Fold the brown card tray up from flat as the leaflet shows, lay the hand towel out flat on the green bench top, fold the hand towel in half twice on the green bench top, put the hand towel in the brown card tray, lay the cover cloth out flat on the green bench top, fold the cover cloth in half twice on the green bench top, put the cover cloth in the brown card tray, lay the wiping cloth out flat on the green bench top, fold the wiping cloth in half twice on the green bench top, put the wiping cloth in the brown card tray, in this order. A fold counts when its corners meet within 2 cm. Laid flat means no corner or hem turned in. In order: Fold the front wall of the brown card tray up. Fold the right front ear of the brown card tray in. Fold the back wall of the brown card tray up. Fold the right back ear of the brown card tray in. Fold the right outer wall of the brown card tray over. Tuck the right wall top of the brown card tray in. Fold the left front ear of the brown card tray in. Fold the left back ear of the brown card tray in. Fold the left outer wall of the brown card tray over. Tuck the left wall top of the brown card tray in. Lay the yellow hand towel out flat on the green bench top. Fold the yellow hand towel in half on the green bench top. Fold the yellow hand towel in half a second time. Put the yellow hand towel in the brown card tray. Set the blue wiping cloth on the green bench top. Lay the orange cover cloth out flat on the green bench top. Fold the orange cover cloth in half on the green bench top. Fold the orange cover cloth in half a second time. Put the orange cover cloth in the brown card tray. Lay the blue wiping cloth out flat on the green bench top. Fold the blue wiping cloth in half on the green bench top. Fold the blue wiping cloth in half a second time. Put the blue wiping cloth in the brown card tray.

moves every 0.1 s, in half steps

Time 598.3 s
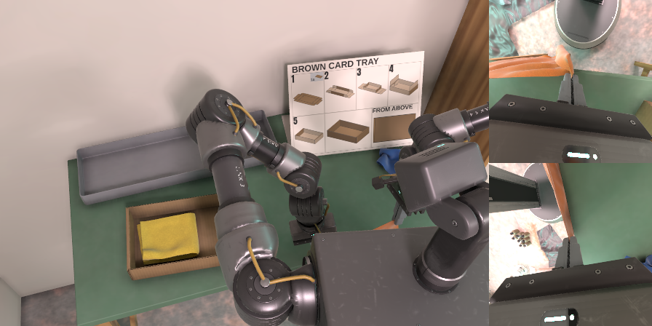C552 R597776416494598480474518595001e653674430 L544784397521597490403520489002e481680422

R487522536507500501500 L495520512504498501500
R487524542507500501500 L495520515504498501500
R486526546509500502500 L496522517504496501500
R484528549509500502500 L494520522506496502500
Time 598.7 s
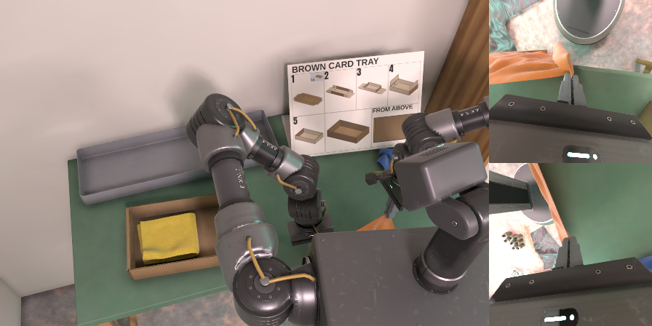C552 R594781424493599485474513596001e650678431 L543788400521598493403520488002e481683423

R484528549509500502500 L496518523506494502500
R485528551510500504500 L496514526504494501500
R486526549510496504500 L496512526504492501500
R485522545510494504500 L496510526503492503500
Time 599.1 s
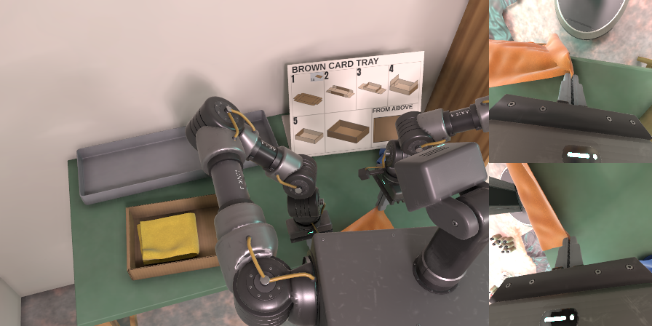C552 R591787434492599491472507596001e647682432 L542791406520598497403519484002e481686423

R486518541509492502500 L496510523503492503500
R490516536509494502500 L496508520504494501500e504498501
R491514532507494501500e485502502 L497506519504494501500
R490510526506494502500 L497502516502494501500
